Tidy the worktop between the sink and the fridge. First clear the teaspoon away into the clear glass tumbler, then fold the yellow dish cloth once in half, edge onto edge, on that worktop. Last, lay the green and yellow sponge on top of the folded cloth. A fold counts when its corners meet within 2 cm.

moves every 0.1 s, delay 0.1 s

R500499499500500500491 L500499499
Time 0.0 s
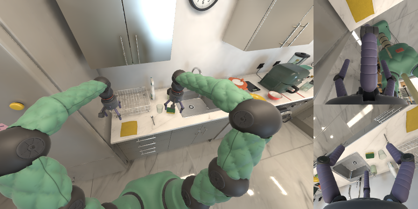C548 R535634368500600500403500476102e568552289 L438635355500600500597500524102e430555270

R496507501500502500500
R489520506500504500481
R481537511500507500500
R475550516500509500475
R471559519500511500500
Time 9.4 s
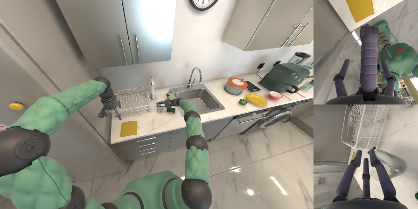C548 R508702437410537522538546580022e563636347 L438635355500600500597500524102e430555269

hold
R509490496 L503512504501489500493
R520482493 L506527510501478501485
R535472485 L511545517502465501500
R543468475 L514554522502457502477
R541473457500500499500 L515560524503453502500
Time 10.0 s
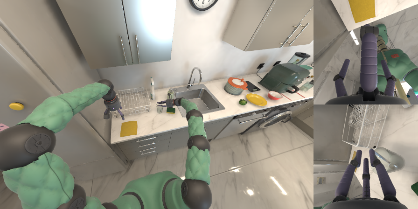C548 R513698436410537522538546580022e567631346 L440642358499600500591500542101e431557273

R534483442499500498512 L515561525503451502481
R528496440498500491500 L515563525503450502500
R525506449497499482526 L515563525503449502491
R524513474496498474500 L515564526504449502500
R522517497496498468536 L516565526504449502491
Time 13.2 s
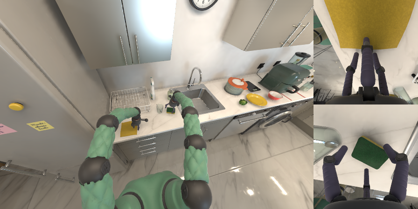C548 R543719437483598512563502578092e557627347 L456726383490599499443495582045e445608318

hold
L499501498
L499499498500500500491
hold
hold
hold
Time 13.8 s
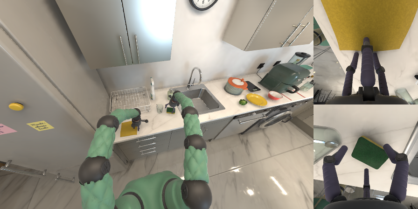C548 R543719437483598512563502578092e557627347 L456728382490599499443495582045e445610318

L499499499
hold
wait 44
L499499499500500500493
L497499499500500499500
L495498499501500498490
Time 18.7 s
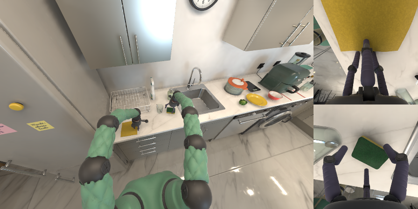C548 R543719437483598512563502578092e557627348 L456728382490599499443495582036e445610318

L493498499501500496500
L493497498501500493490
L495496498501500488494
L495495498501500483492
L495495498501500480500
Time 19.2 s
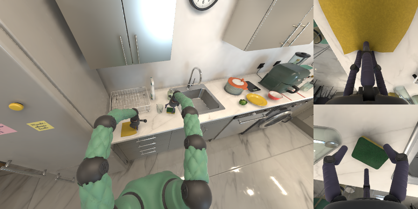C548 R543719437483598512563502578092e557627347 L454727382499600500443499582021e439608317

L495496498502500480496
L496497499501500488500
L497499499501500497494
L498500499500500506500
L498501499500500511493
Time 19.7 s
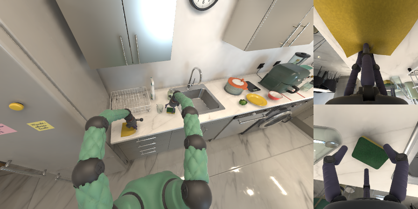C548 R543719437483598512563502578092e558627347 L453727382516599501444508583014e434608316

L497501499499500513493
L497501498499500513500
L497500498
L497499499500500505500
L498499499
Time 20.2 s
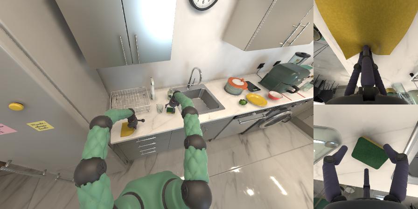C548 R543719437483598512563502578092e557627347 L452727382501600500443501582006e438608316

hold
hold
hold
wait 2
L496488498
L493476498
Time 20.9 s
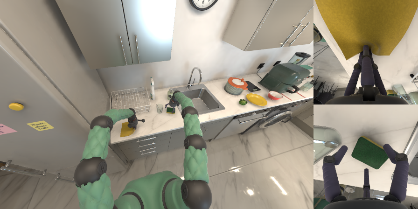C548 R543719437483598512563502577092e557627347 L452727382500600500443500582006e439608316

L487465498
L482460497500499499500
L475462497500499497500
L469467497500500495500
L464479497500500493500
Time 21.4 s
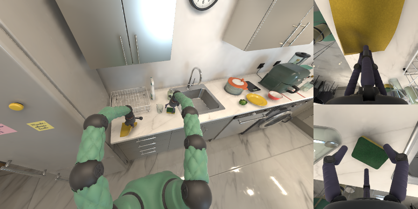C548 R543719437483598512563502578092e557627347 L447716382501600501443500582006e435600313

L462492497500500492500
L467508496500500492500
L474519497501500492500
L482526497501500493500
L488527498501500494524
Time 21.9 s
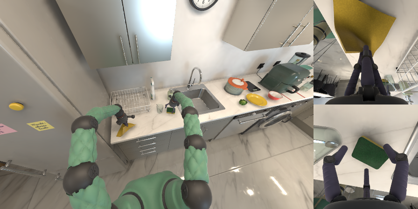C548 R543719437483598512563502577092e558627348 L434714381512599501443506582006e425600310

L493519498
hold
L498502498500500499500
hold
hold
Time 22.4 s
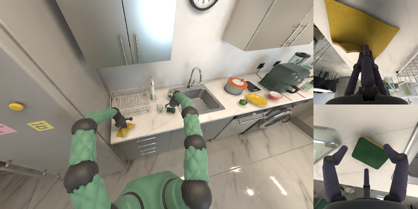C548 R543719437483598512563502578092e558627347 L430721381517599501444508582021e422606310

hold
hold
L500496499
L500487499
L501476499500500501523
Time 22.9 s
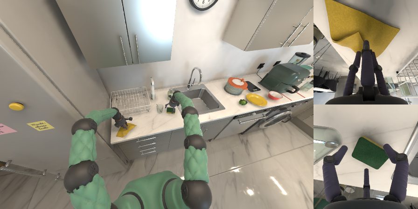C548 R543719437483598512563502578092e558627347 L430721381517598501444509582030e422606311

L501462499500500503500
L502453499500500506540
L503453499500500509540
L504457499499500510540
L504463499499500510540
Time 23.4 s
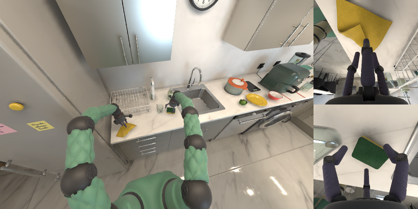C548 R543719437483598512563502578092e558627348 L431706381510599502443505582056e425594307

L503468499499500510537
L502478499
hold
hold
L499497499
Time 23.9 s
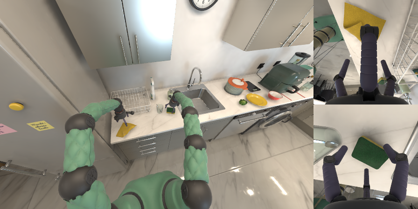C548 R543719437483598512563502578092e557627348 L432696381500600500443500582102e428589305

hold
hold
L502507499500513500489
L505516499500527500472
L509527500500544500500
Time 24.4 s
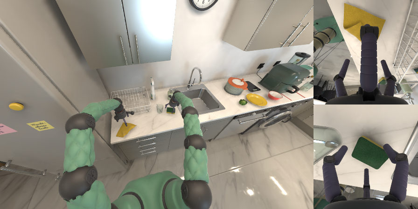C548 R543719437483598512563502578092e557627348 L433697381500600500449500586102e429589305

L511533501500554500460
L512536501500560500465
L512537501500562500471
L511533500500557500500
L509528500500548500500
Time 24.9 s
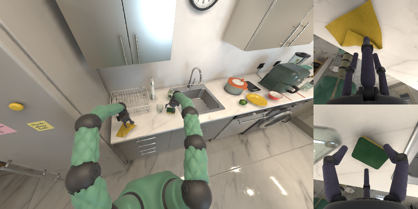C548 R543719437483598512563502578092e557627347 L437711382500600500523500597045e430597310

L506518500501532500500
hold
hold
hold
hold
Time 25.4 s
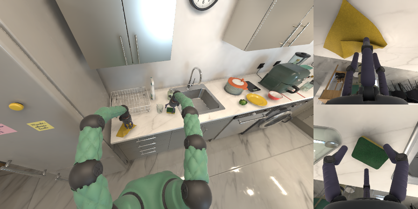C548 R543719437483598512563502578092e557627347 L439718382500600500556500583045e432602313

hold
L501501499494498497500
L503503499488497494504
L505507500480495490500
L507510500477495488500
L508513497480496489500
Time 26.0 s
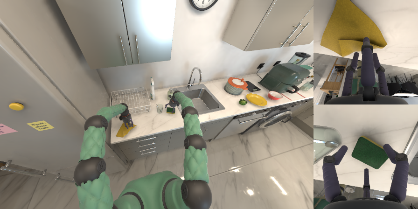C548 R543719437483598512563501577092e557627348 L440720383509598483553510584045e433613319

L509514493487497493497
L509511487495498497500
L509506484502499501481
L507503485507500504500
L504502491512500506474
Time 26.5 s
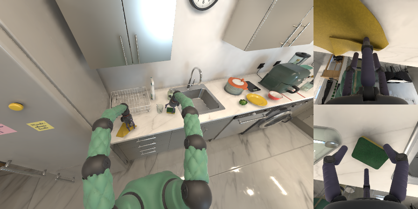C548 R543719437483598512563502578092e558626347 L444724379514596475551515585032e434618320

L501503496514500508500
L499503499516500509490
L498502501515500508490
L498501502513500507493e500485495
L498500503509500505495
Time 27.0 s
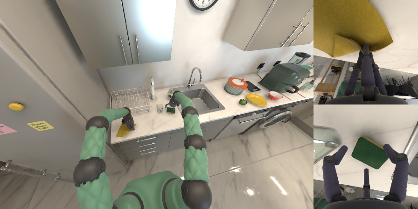C548 R543719437483598512563502578092e557627347 L444726379504600493550504587010e433609316

L498500503506500503495
L498499502503500501495
L498499501502500501500
hold
hold
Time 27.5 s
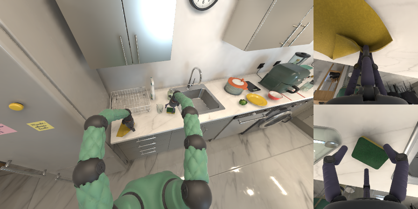C548 R543719437483598512563502578092e557627347 L444726380500600500550500587006e433606315

hold
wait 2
L495491499500494500500
L491483499500487500500
L487476500500480499500
L484474500500476499500
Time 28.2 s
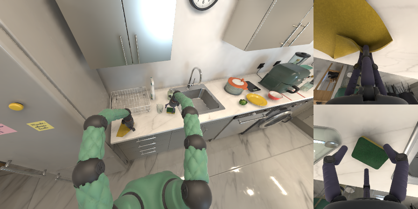C548 R543719437483598512563502578092e557627347 L443725380500600500545500589006e433605315

L481477500499471498500
L477481500498467497500
L474488500498463496500
L472495500497463495500
L473502500497467493500
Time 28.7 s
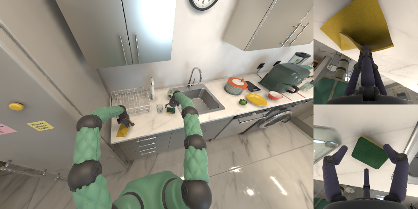C548 R543719437483598512563502578092e557627347 L435717381503600499506501600006e428601312

L477509500496473492500
L482515500497482491500
L488517500497490492500
L493512500499496494500
L497506499
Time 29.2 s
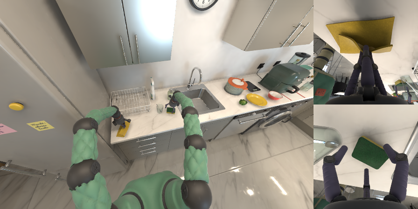C548 R543719437483598512563502578092e558627347 L426721381514599497471508595006e421608312

hold
hold
hold
hold
L495497496500495500500
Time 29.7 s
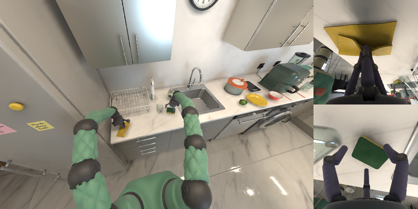C548 R543719437483598512563502578092e558627347 L425723381517598496470509595006e420610312

L490496494500490499500
L486498492500487498500
L486502492500488497500
L490503494499492497500
hold
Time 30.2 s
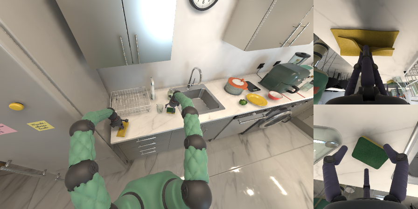C548 R543719437483598512563502578092e558627348 L422723379519598499458510590006e418609311

hold
hold
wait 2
L500499499501500500524
hold
hold
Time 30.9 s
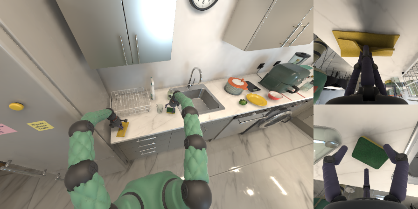C548 R543719437483598512563502578092e558627347 L421723379521598499457510590007e416610310

L500498498500500500500
hold
hold
L500496499
L502487499
L503476499500500501523
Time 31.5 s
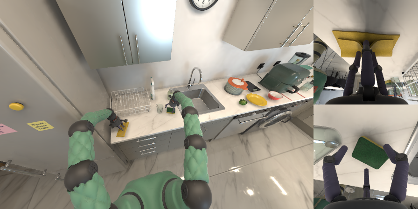C548 R543719437483598512563502578092e558627347 L421723379521598499457510590030e416610310

L506461498501500504500
L508452497501501507540
L510450497501501510540
L510455498501501512540
L510461498501501512540
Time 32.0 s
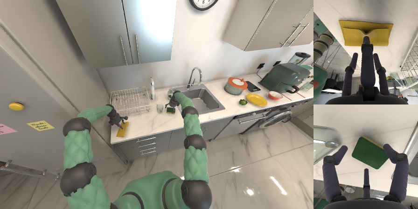C548 R543719437483598512563502578092e558627347 L423709379514599500457507590060e419598307

L508467498501501511523
L505476498500501508500
hold
L500495498500500502500
L500498499
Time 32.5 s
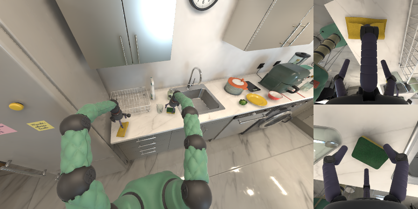C548 R543719437483598512563502578092e557627348 L426697378501600500457500590102e425589304

hold
hold
L500508498500500499483
L499518498500500499461
L498530498499500498500
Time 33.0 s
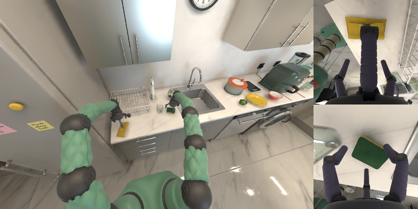C548 R543719437483598512563502577092e557627348 L426699379500600500457500590099e425590304

L498536498499500498460
L498539498500500497460
L498540498500500497468
L498538498
L499534499
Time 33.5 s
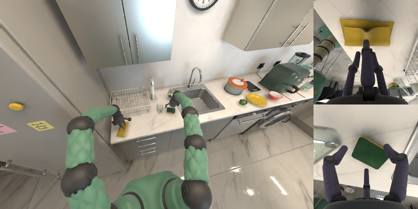C548 R543719437483598512563502578092e558627347 L426714378504600499457502590034e423598308

L499529498
L499524499
L496515499501501500500
L494507499501502500500
L492502499500503500500
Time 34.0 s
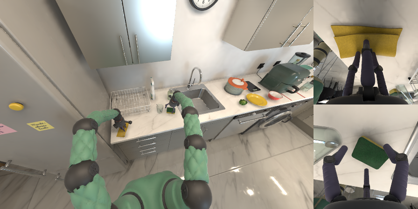C548 R543719437483598512563502578092e558627347 L425725378504600499458502591034e422606311

L492500498500503500500
L491499499
L491496499500502500503
L493488499500502500503
L496477499500501500523
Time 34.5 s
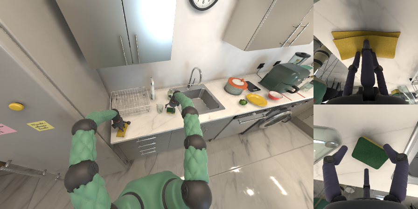C548 R543719437483598512563502577092e558627347 L421724378504600499461503592034e421607311

L501462499501499501500
L505453499501498502540
L508449499501498502540
L508450499500497502540
L508454499500497502540
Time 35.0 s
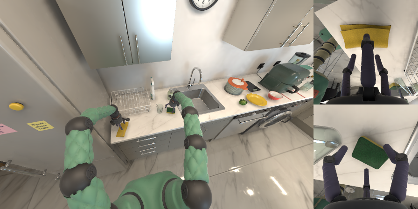C548 R543719437483598512563502578092e558627348 L422709378502600500460501592072e422598307

L507460500500497502500
L505473499
L503485498
hold
hold
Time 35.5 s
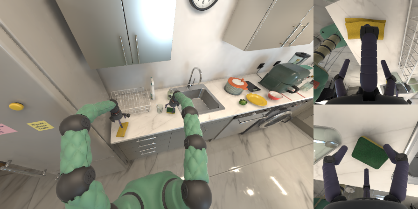C548 R543719437483598512563502578092e557627348 L425697379500600500457500590102e424589304

hold
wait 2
R500504498 L500497485
R500511498 L499495469
R500516498501501500500 L499492450
R500516498501501500470 L499490438
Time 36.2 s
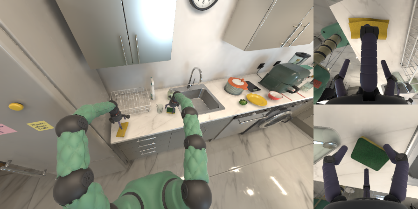C548 R543722437483598511563502577092e557628347 L425697373500600500457500590102e424587301

R500511498 L499490430500500500500e489465460
R500503498 L499490426
R500487496 L499490425
R501472492 L500490426
R502461480 L500490430
